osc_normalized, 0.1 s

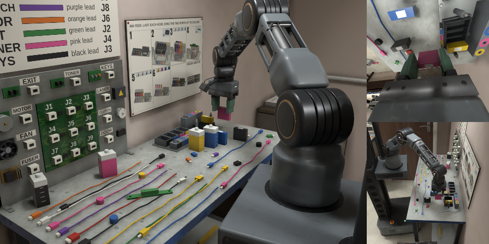R 402 -450 954, 0 -1 -100, 98 -18 0, 47. Base. Camera 4 690 1301, 42 -85 -32, -90 -44 0

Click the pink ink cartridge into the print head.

[0.120, -0.010, 0.019, 0.000, 0.000, 0.000, 0.20, 0.000, 0.000, 0.000]
